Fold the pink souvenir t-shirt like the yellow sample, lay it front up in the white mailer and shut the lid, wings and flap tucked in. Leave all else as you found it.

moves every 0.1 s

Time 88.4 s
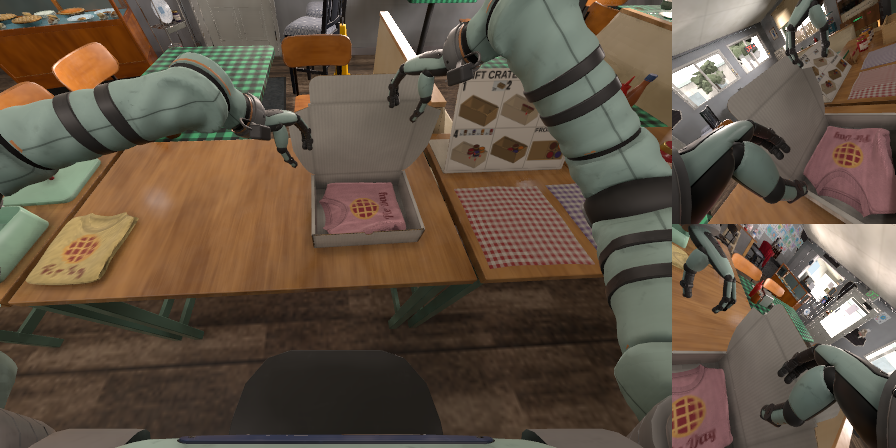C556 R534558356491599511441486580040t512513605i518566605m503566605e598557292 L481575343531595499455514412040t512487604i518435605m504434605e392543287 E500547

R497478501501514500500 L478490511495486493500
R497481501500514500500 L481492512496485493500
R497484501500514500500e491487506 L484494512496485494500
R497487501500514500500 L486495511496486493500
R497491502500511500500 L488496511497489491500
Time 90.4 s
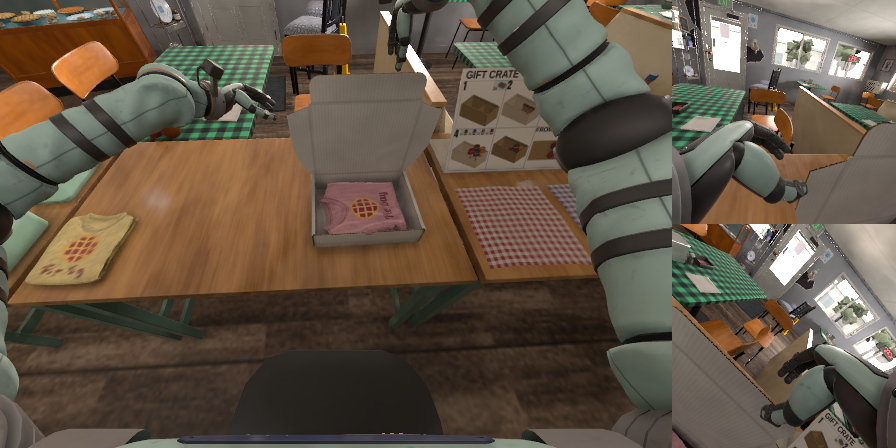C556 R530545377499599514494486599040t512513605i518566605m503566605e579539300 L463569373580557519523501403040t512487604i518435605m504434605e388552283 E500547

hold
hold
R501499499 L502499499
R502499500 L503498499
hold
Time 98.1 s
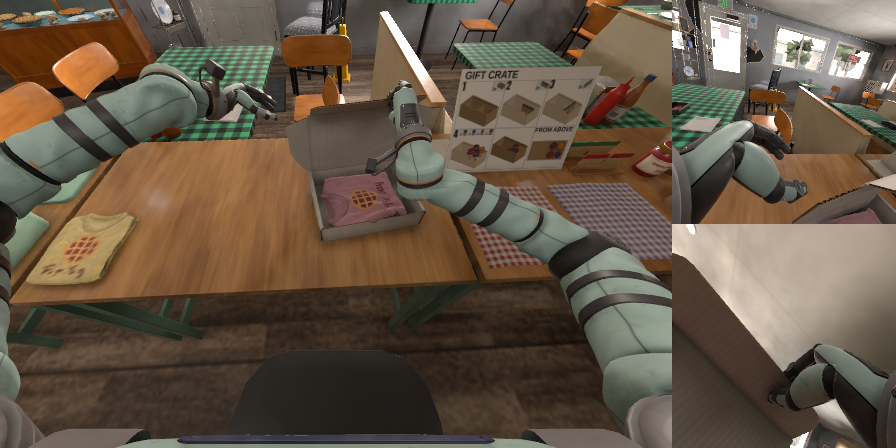C556 R531562369495535594498406535000t513531605i518543606m503545605e598581284 L464570374580557519523501403040t512487604i518435605m504434605e389553284 E500547

L497502490t500496500i500503500m500503500
L493505481t500495500i500505500m500505500
L493506477t500499500i500502500m500502500
L495506477t501492499i500504500m500502500
L497506478t500499500i500501500m500502500e489498487
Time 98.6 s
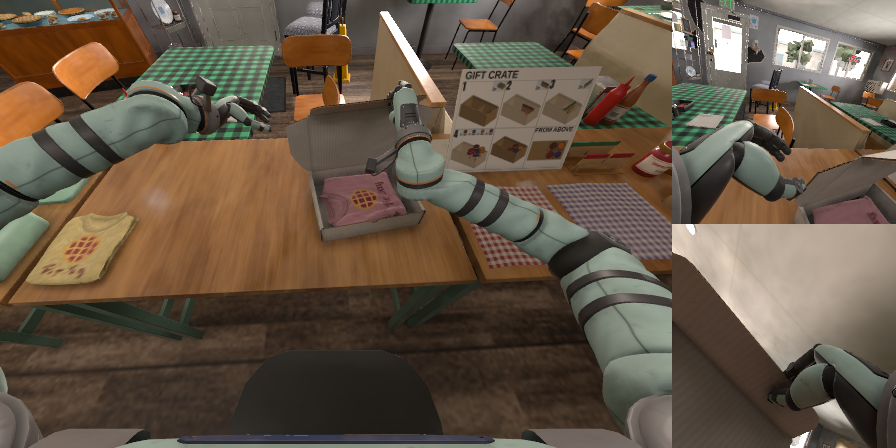C556 R531562369495535594498406535000t513531605i518543606m503545605e598581284 L461573365580557520523501403032t513483604i518438605m504438605e383553278 E500547

L499507478t501492499i500506499m500503499
L500508480t500502500i500499500m500501500
L501509481i500499500
L503509482501500502500
Rt500516494m501498499 L505509482501501504500
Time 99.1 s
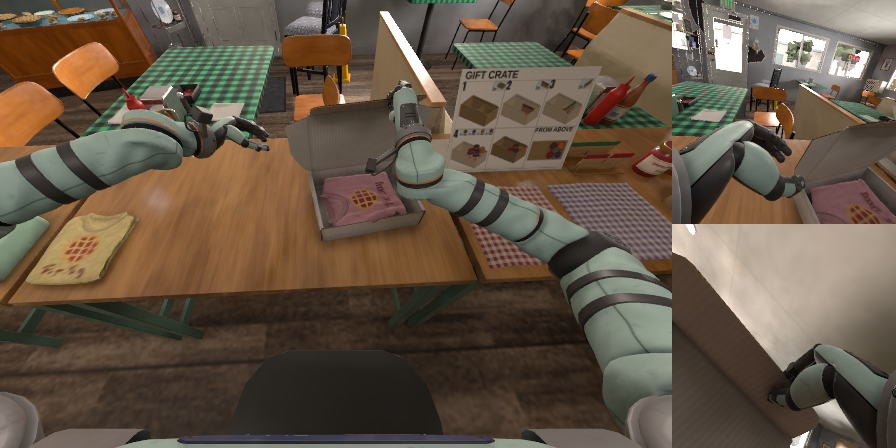C556 R531562369495535594498406535000t513531605i518543606m503545605e598581284 L460578355579558520523502403030t513482604i518440605m504439605e378554271 E500547

L510509482501501505500
L514510482501500506500
L517510482501500506500
L519509483501501505500
L521510484501501505500
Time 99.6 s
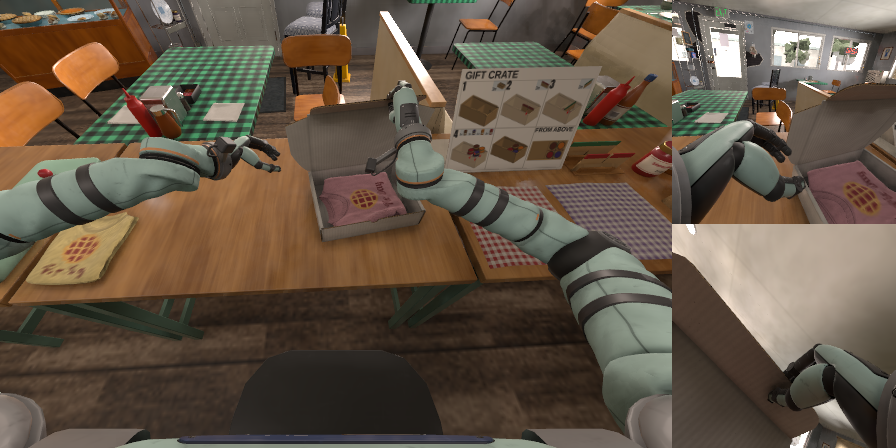C556 R531562369495535594498406535000t513531605i518543606m504545605e598581284 L468584345573565521522507403030t513482604i518440605m504439605e379559272 E500547

L523511485502500506500
L524511485502500506500
L524511485501500505500
L525511487501500505500
L525512488501501506500e520513516
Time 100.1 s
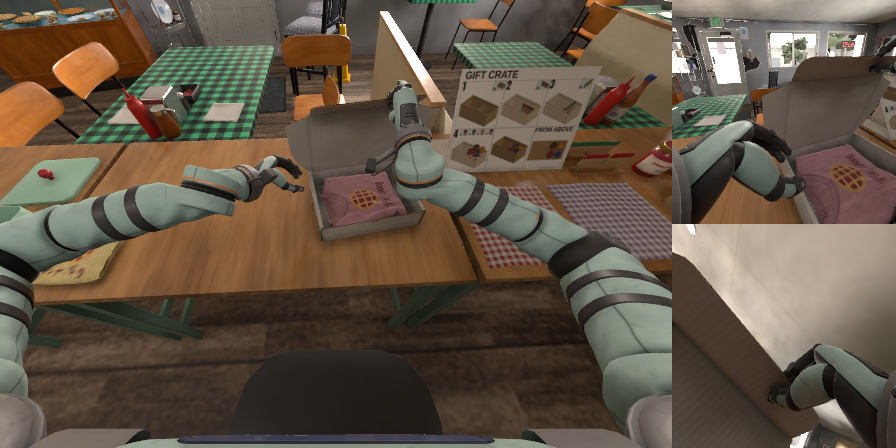C556 R531562369495535594498406535000t513531605i518543606m504545605e598581284 L480591338566571523521511403030t513482604i518440605m504439605e387569279 E500547

L523512489502501506500e519512514
L521512489502500505500e519515512
L520513490e518516509
L519513491
L518514492
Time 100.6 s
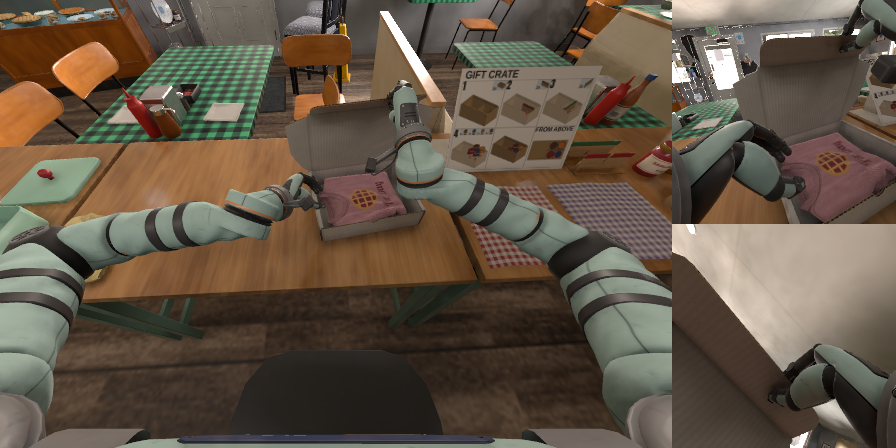C556 R531562369495535594498406535000t513531605i518543606m504545605e598581284 L492599333561575524520515403030t513482604i518440605m504439605e397577284 E500547

L518515492
L519515492
L519515493
L518515494
L518516494e517512502
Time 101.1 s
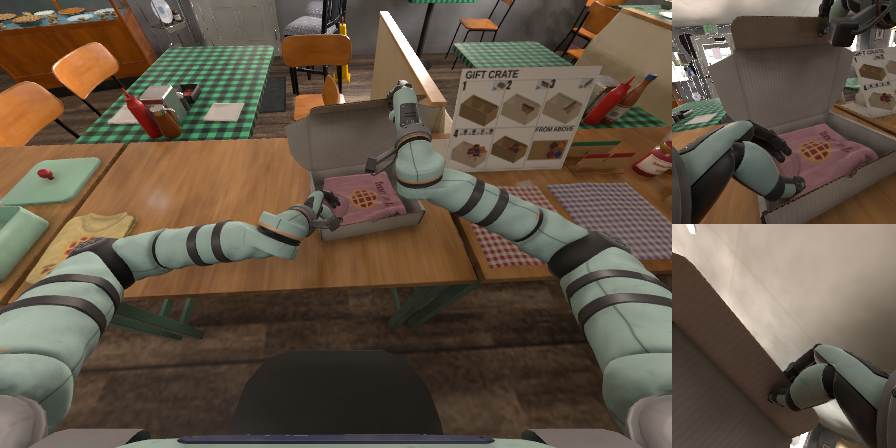C556 R531562369495535594498406535000t513531605i518543606m504545605e598581284 L502608329561575524520515403030t513482604i518440605m504439605e407587285 E500547

L519516494
L517514495
L510508497
hold
hold
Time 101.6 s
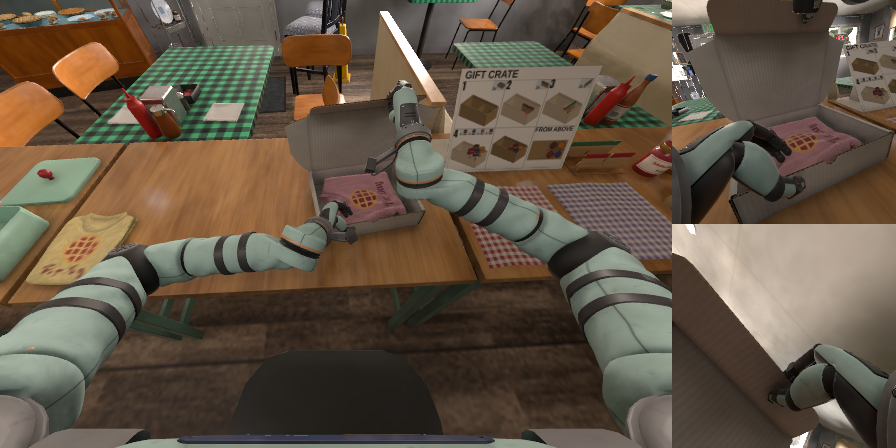C556 R531562369495535594498406535000t513531605i518543606m504545605e598581284 L509615327561575524520515403030t513482604i518440605m504439605e413592285 E500547

hold
L500499499
L501499499
L503502500
L506506501
L507507502
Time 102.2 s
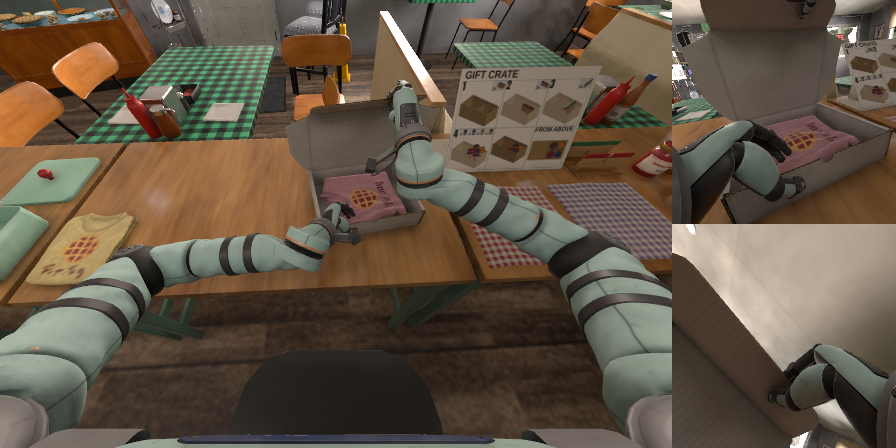C556 R531562369495535594498406535000t513531605i518543606m504545605e598581284 L511617328561575524520515403030t513482604i518440605m504439605e415593285 E500547

L506505502
L506505502
L507506503500500501500
L507506503e508499504
L506506502
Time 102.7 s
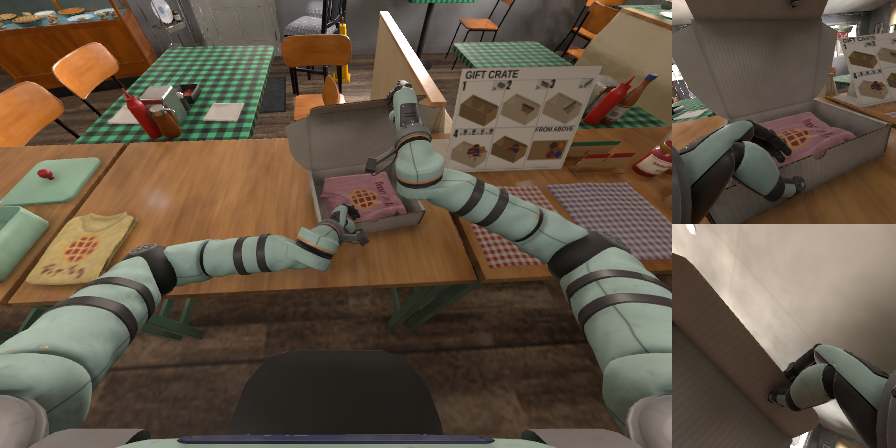C556 R531562369495535594498406535000t513531605i518543606m504545605e598581284 L515621330560576524520515403030t513482604i518440605m504439605e419594286 E500547

L503503501
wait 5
L499499499
hold
L499498499
hold
hold
Lt500496500i500504500m500505500
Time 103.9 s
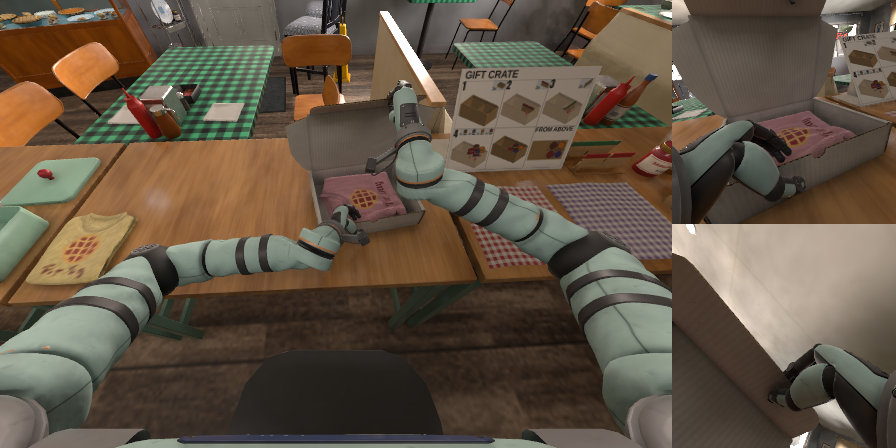C556 R531562369495535594498406535000t513531605i518543606m504545605e598581284 L515622330560576524520515403030t513482604i518440605m504439605e420594286 E500547

hold
Li500504500m500505500
Lt500497500i500504500m500505500
Li500504500m500505500
Lt500497500i500504500m500505500
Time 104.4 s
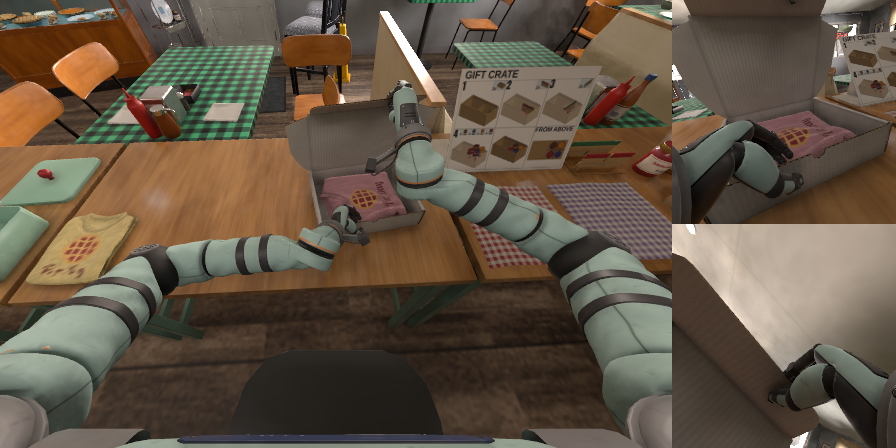C556 R531562369495535594498406535000t513531605i518543606m504545605e598581284 L515622330560576524520515403019t513477604i518446605m504447605e420594286 E500547

Lt500497500i500504500m500505500
Rt500517493m500499500 Lt499497500i500504500m500505500
Lt499497500i500504500m500505500
Lt500497500i500505500m500505500
Lt500497500i500505500m500505500
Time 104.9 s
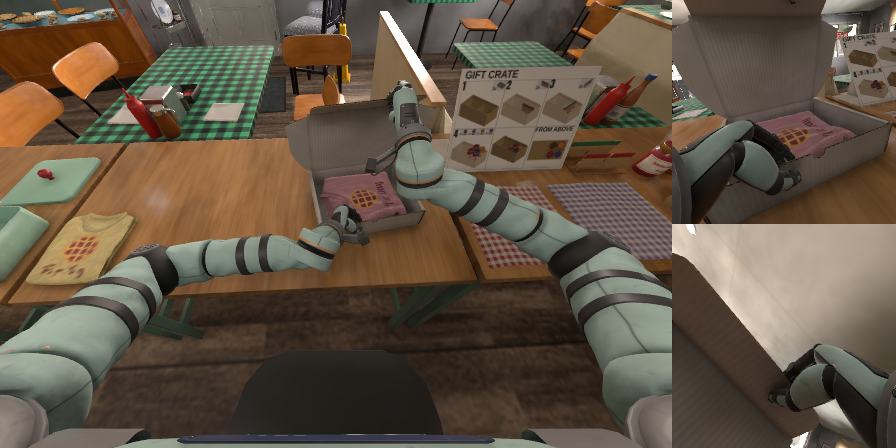C556 R531562369495535594498406535000t513532605i518543606m504545606e598581284 L515622330560576524520515403008t513473604i518452605m504455605e420594286 E500547

Lt500496500i500505500
Li500505500m500500499
Lt500496500i500503500
Lt500496500i500500499
Lt500496500
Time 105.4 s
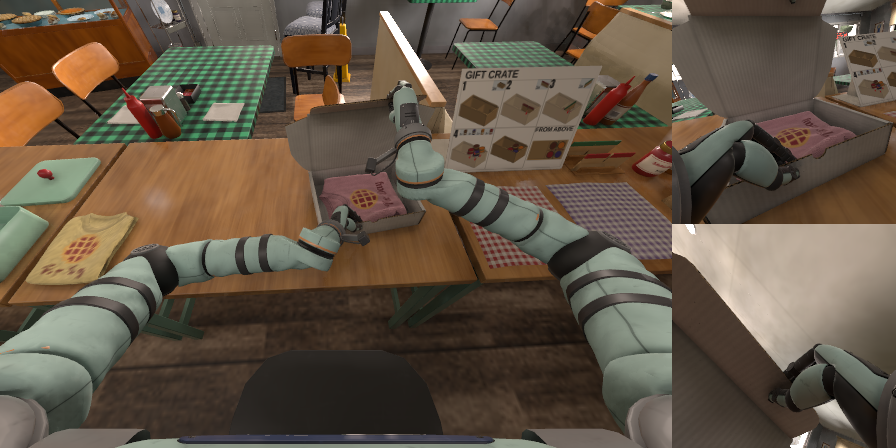C556 R531562369495535594498406535000t513532605i518543606m504545606e598581284 L515622330560576524520515403001t513469604i518455606m504455605e419594286 E500547

Lt501494498i499508497m500502499
Lt501487495i499514496m500505498
Lt502481491i498518493m500507497
hold
Lt502481491i497517492m501506497
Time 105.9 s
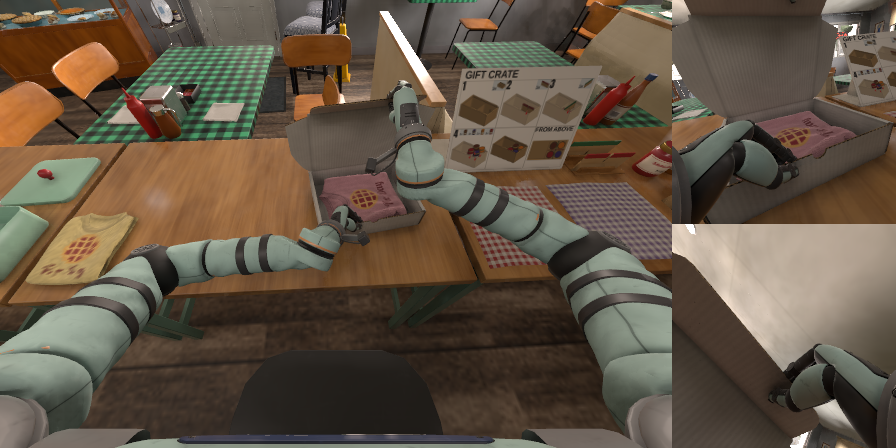C556 R531562369495535594498406535000t513532605i518543606m504545606e598581284 L515622330560576524520515403000t513467604i519457606m503457604e419594286 E500547

Li497517492
hold
hold
R500498499 L499499497500501500500
L498498495500502500500
R500498499502500500500 L497498494500503500500
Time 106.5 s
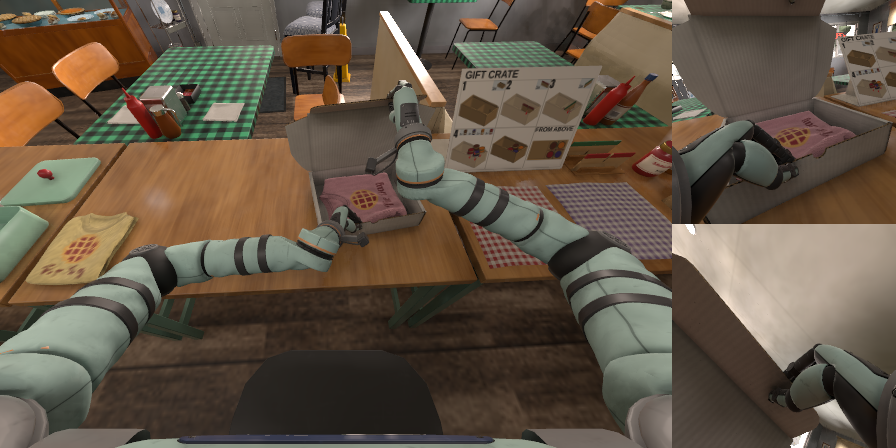C556 R531562369495535594498406535000t513532605i518543606m504545606e598581284 L514622329561576523518515403000t513467604i517457606m504457604e419594286 E500547

R500499499 L496498494
R500499499502500500500 L497499494500502499500
L497499494500503499500
R500500499 L497499494500503500500
R500499499502500500500 L497499494500503500500
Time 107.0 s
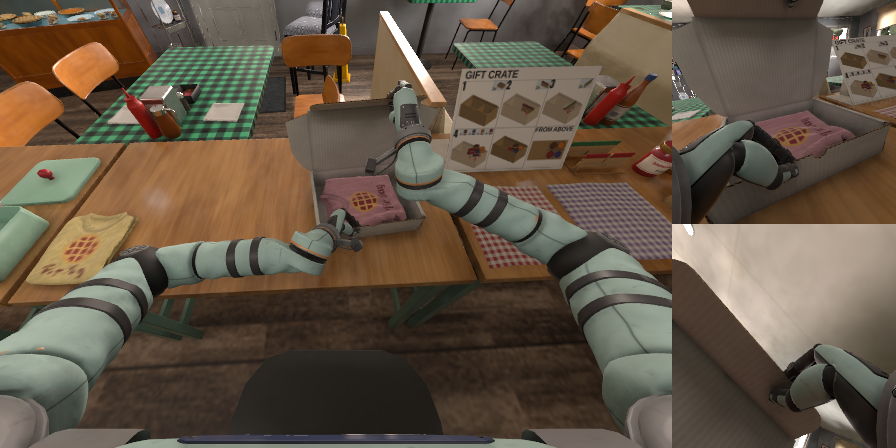C556 R531562369495533594498406533000t513532604i518544606m504545606e598581284 L513622327562575520514515402000t513467604i517457606m504457605e416593285 E500547

R501499499 L497499494
L497499494500502500500
R500500499t502516494m500498499 L497499494499503500500
R500500499502500500500 L497499494499503500500
L497498494500503500500
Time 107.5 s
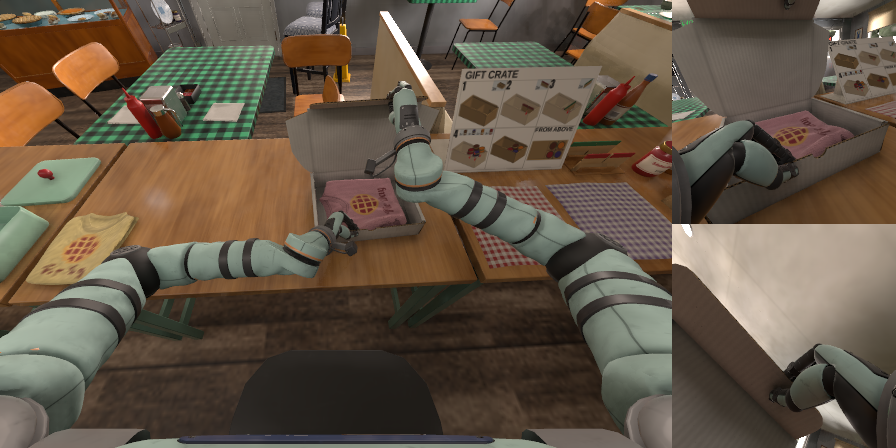C556 R531562368495532595498405532000t513533604i519544606m504545606e598582283 L512622324563575517509515402000t513467604i517457606m504457605e413592284 E500547

L497499494
L497499494500502500500e494494501
R501500500502500500500 L497499494500503500500e494494502
R501500500 L498499496
hold
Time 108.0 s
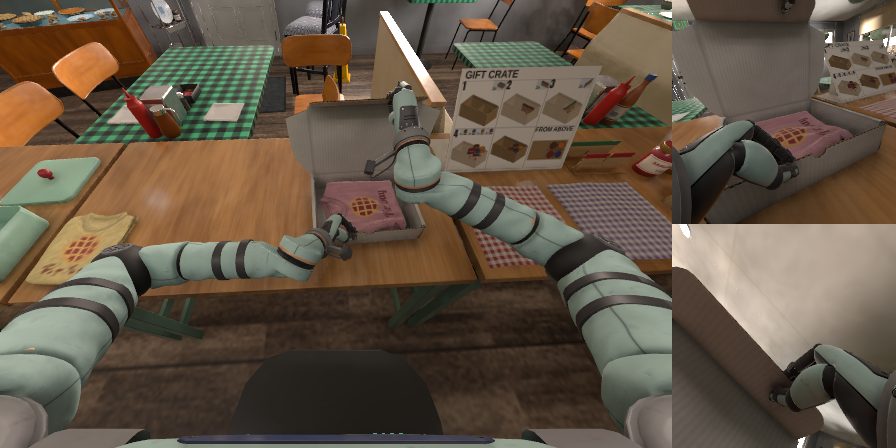C556 R531562368495530595499405530000t513533604i519544606m504545606e598582283 L511622322564575515505515401000t514467604i517457606m504457605e410591284 E500547

L499499498t500482492m499507496
hold
hold
R501502499505499500500
R500505499509499500500e500504497
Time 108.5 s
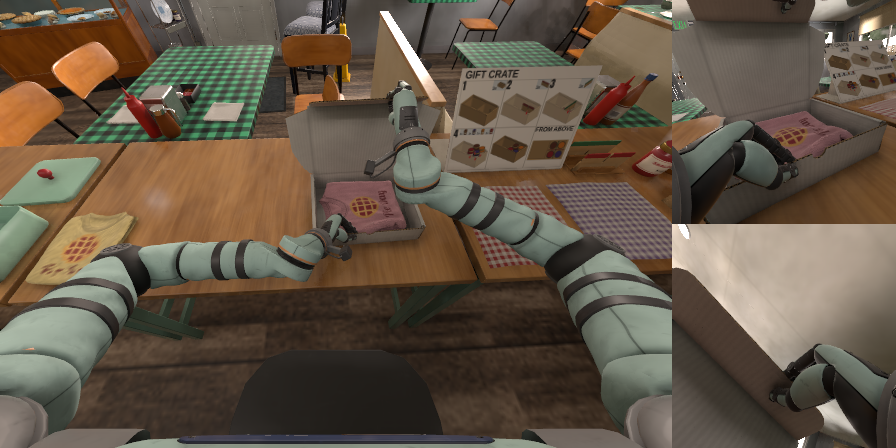C556 R531562368494528596499404528000t513533604i519544606m504545606e598583283 L511622322564575515505515401000t513467604i517457606m502457604e410591284 E500547

R500507499510499500500
R501507499510499500500
R501507499510499500500
R500507499510499501500t502513495i498488495m500496498
R501507499509500501500
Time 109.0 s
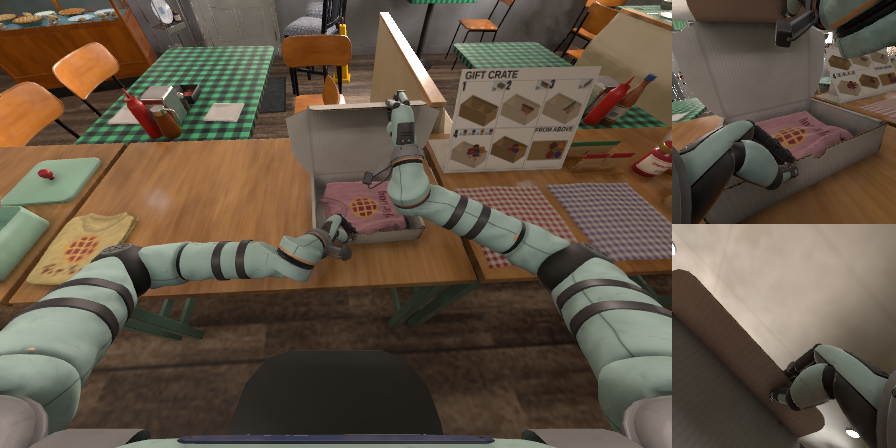C556 R531565368493510599499400510000t513535604i519545606m504546606e596587281 L511622322564575515505515401000t513467604i517457606m502457604e410591284 E500547

R501507500507500500500
R501507500507500500500
R501507500507500501500
R501508500506500501500
R501508500506500500500
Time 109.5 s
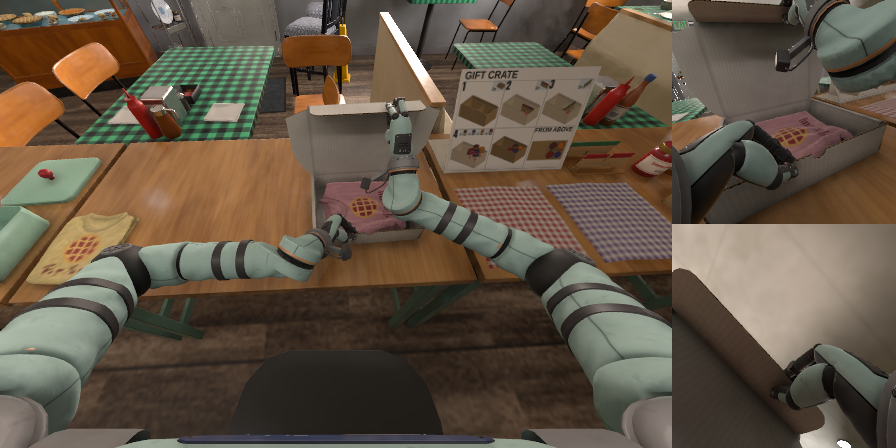C556 R531567368493496600500400496000t513536603i518547607m504547606e593590281 L511622322564575515505515401000t513467604i517457606m502457604e410591285 E500547

R501507500505500500500t501509497m500493497
R501506501505500500500
R501506501504500500500
R501506501504500501500
R501506502504500501500
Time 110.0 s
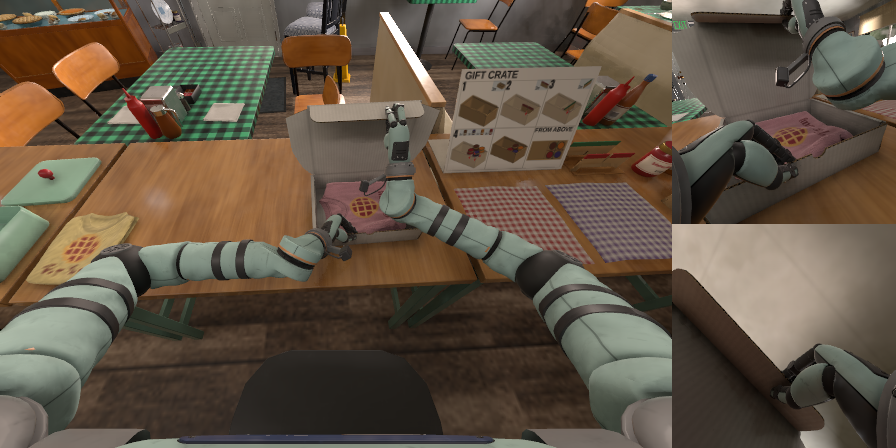C556 R531569368493485599501401485000t513536604i518547607m503547606e591592281 L511622322564575515505515401000t513467604i517457606m502457604e410591285 E500547

R501506502503500500500
R501506501503500500500
R500506501503500500500
R500506502502500500500 Lt500482492
R500506503502500500500
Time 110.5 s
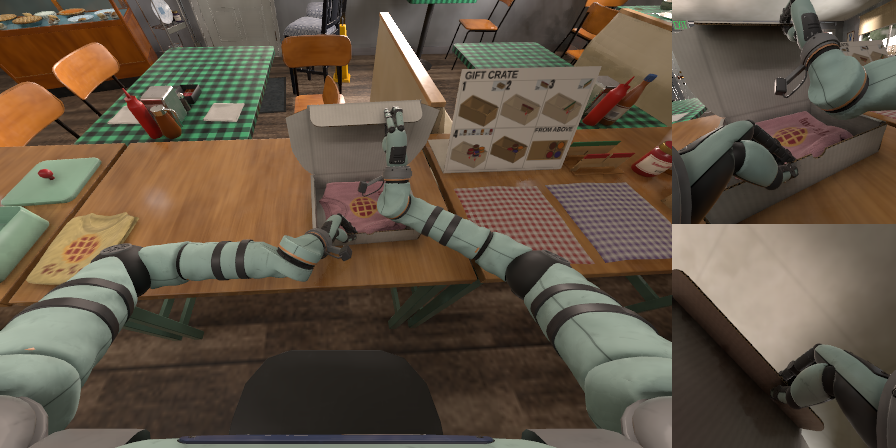C556 R531571369493478597501402478000t513536604i518547607m503547606e587594282 L511622322564575515505515401000t513467604i517457606m502457604e410591284 E500547

R500506503502500500500
R500506502502500500500
hold
Rt500510496m501492496
hold
hold
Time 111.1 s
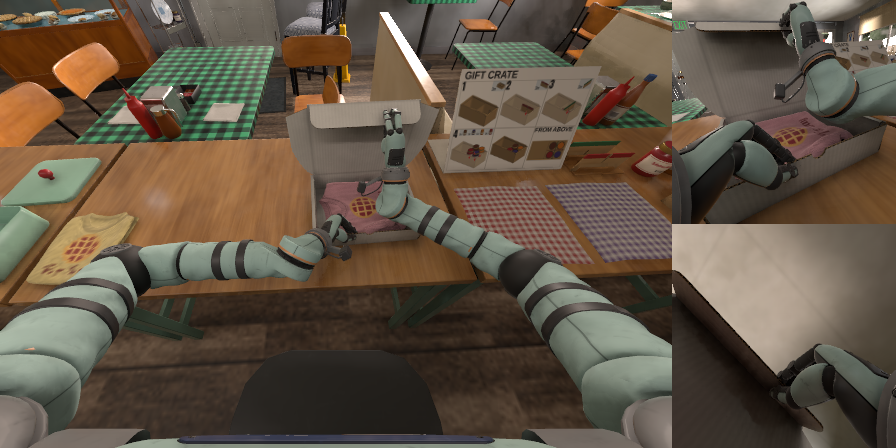C556 R531572370493474596501403474000t513535604i518547607m504547606e585594283 L511622322564575515505515401000t512467604i517457606m502457604e410591285 E500547

R500499499500500500500
hold
hold
hold
R500498499500500500500
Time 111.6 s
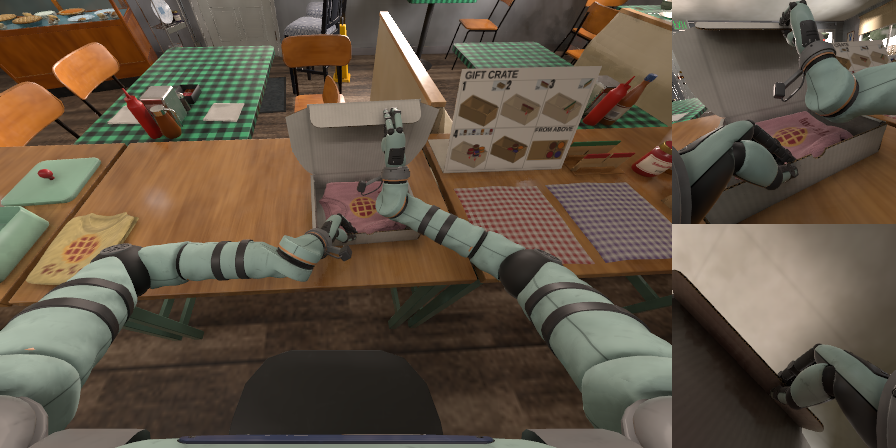C556 R531572370493474596501404474000t513535604i518546607m504547606e585594283 L511622322564575515505515401000t512467604i517457606m502457604e410591284 E500547

hold
Rt500510496i498485494
hold
R500501499i500486495
R501503499498500500500t500505498i503493498m500497498 Lt499482492m502508496
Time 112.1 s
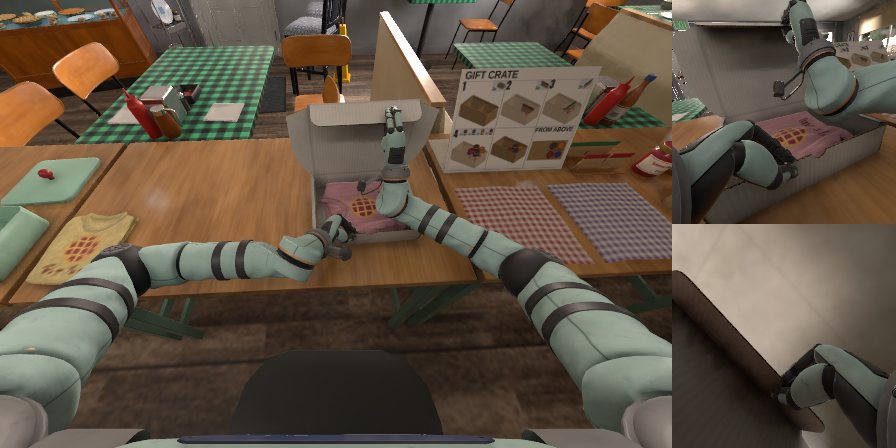C556 R530571370493473596501404473000t512535604i515546606m504546606e585594283 L511622322564575515505515401000t512467604i517457606m502457604e410591284 E500547

R502505499496500500500t501500500i501500500m500501500
R501505499495500500500t500499500i499501500m500501500
R501503500496500500500t500498500i499501499m500500499
R501500500497500500500t500497500m500499499
R500499499496500500500t500496500i499499499m500500499
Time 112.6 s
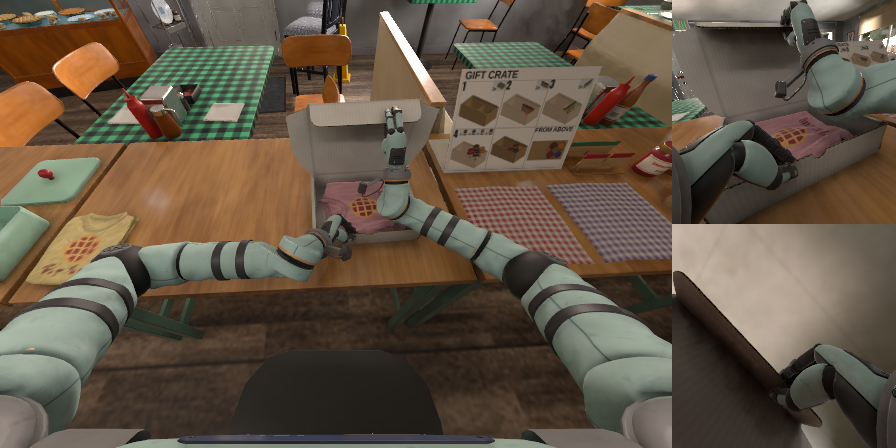C556 R531572370493479598501402479006t513533604i517552607m504552607e587594282 L511622322564575515505515401000t512467604i517457606m503457605e410591284 E500547

R500499499496500500500t500491500i500506498m500505498
R501499498497500499500t500486500i500513498m500509497
R501499498497500500500t500483500i501516496m500514497
R500498498497500500500t500482500i502518496m500518497
R500498498497500500500i502514497m500515498
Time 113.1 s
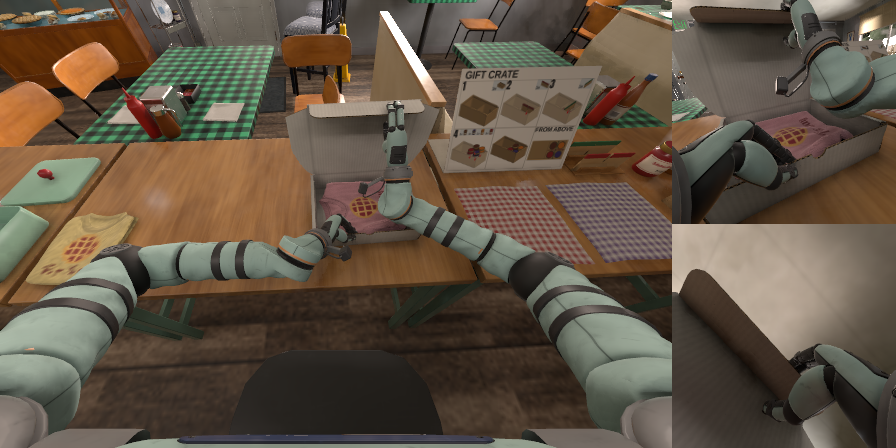C556 R531572369493485599501401485042t513515604i517570603m504570604e589594281 L511622322564575515505515401000t512467604i517457606m503457604e410591284 E500547

Ri501507499m500510498
Ri500500501m500500501
Ri500496502m500494502
Ri500495502m500493502
R500498498i500494502 Lt500490497i499509497m501503499
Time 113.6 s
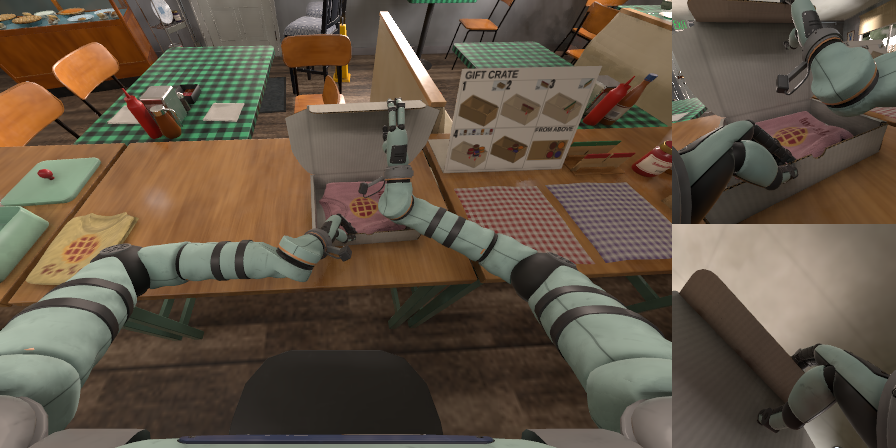C556 R531572369493487599501401487054t513508604i518576604m504573604e589594280 L511622322564575515505515401000t512467604i517457606m503457604e410591284 E500547

R500496496i500494502 Lt500501500i500501500m500501500
R500496494i500494502m500498501 Li500499500m500499500
R500496492 Lt500501500i500498500m499498500
R500496491 Lt500501500i500497500m500498500
R499496490 Lt500502500m500497500
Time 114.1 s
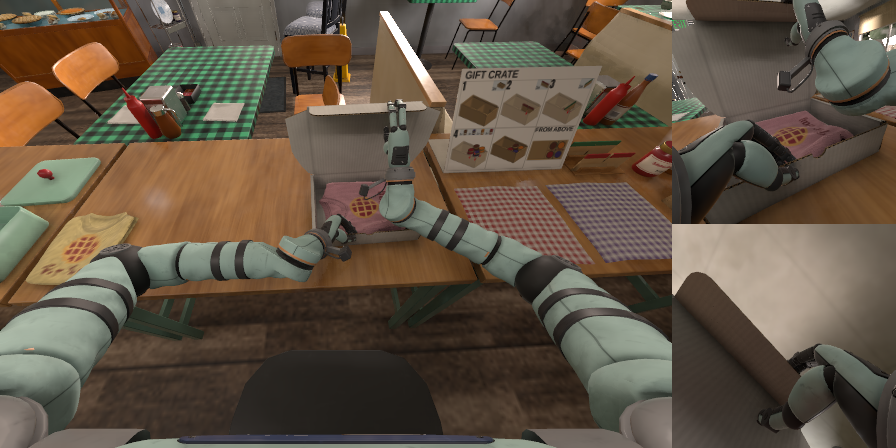C556 R531571366493487599501401487050t513508604i518569606m504570606e591594279 L511622322564575515505515401002t512470604i517454606m503455605e410591284 E500547

R499496489499499500500 L499497499t500509500i500489499m500491500
R501496486496498499500i499499499 L497494499t500514500i500486499m500486500
R503497484494497499500 L494490497i500486499m500487500
R504497482494496499500i499500499 L491486495t501506500i500492500m500491500
R505497483494496499500e519492492 L489485496
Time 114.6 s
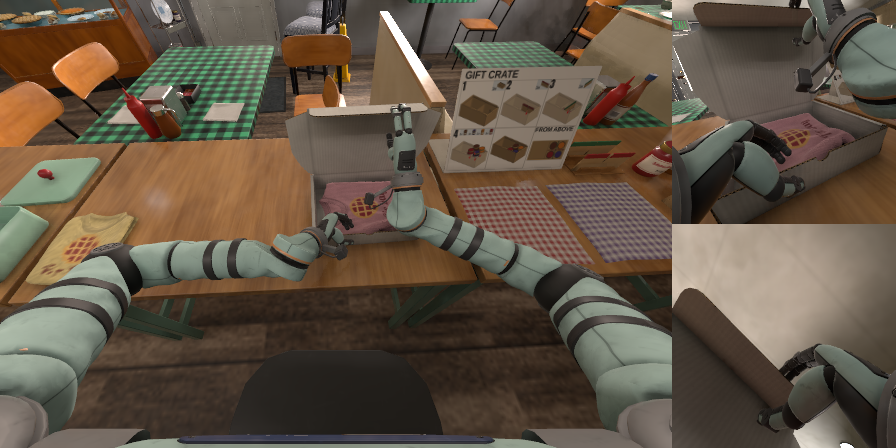C556 R532570359489496599500400496050t513508604i517569605m504570606e598594274 L508618321564575515505515401031t512483604i517439605m503440605e407589284 E500547

R506497486494496499500 L488485498
R506497489493496502500i501501500 L488486499500499499500
R506498492492498508500i501502500 L489488499499497498500
R507498494491499513500 L489489500499495498500
R507497495491499514500i500501500 L488490500500494497500e492497497
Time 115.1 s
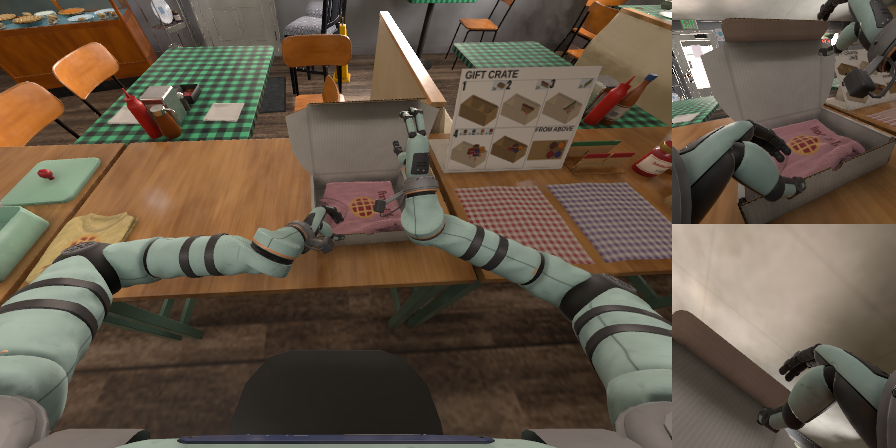C556 R535570354483509598511401511050t513508604i518570605m504570606e604593270 L502612321565574517510514401032t513483604i517438605m503438605e402586282 E500547

R508497495491499514500 L487490501500494497500e491496496
R509498495491500514500 L488490501499495497500
R509498495491500514500 L488491502499495497500
R509498496491500514500 L488491502500495497500
R510499496491500514500e500505494 L488491503500494497500
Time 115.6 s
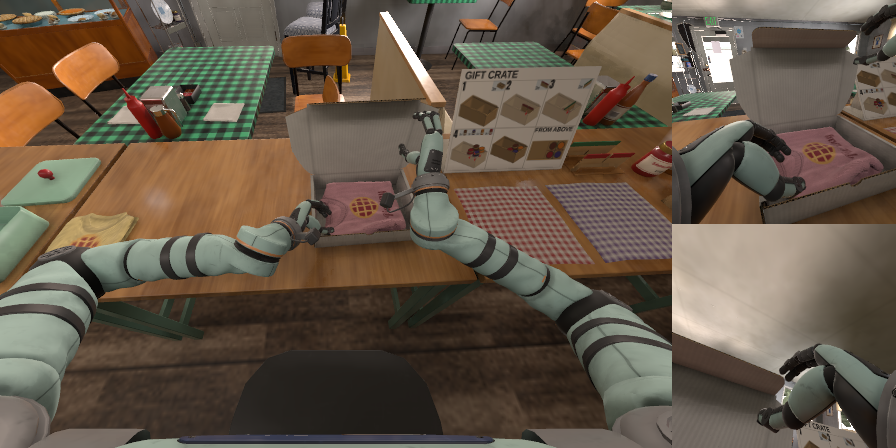C556 R540570352477521595536411528050t513508604i518571605m504570606e603598265 L495607323567570523521512403032t513483604i517438605m503438605e397584280 E500547

R511499496491499514500 L488491504500494497500
R512498496491499514500 L488491504500495497500
R512498497491500514500 L488491504499495497500
R512499497491500513500 L488491505499494496500
R512498497491500513500 L488492505500494497500e493496497
